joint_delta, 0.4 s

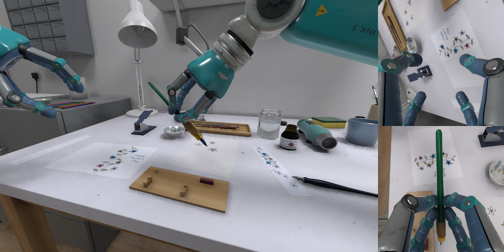R joints 74 30 -52 102 -108 66 -38, 473 63 875, 18 65 -74, 52 -70 -49, 11, tips 0 -12 122, 11 0 122, 0 12 123, -13 0 123. L joints 136 98 -136 134 91 -28 61, 434 277 906, 49 -43 -76, -87 -19 -45, 70, tips 0 42 123, 42 0 123, 0 -42 123, -41 0 123. Torso joints 306. Base. Head 6 17. Camera 172 10 940, 95 10 -29, 11 -99 0

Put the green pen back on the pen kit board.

R619441408488558714597489t500513492i480505487m498477486r522505486 L500499501500500500501499t500500500i500500500m500500500r500500500 B500500500 E500500
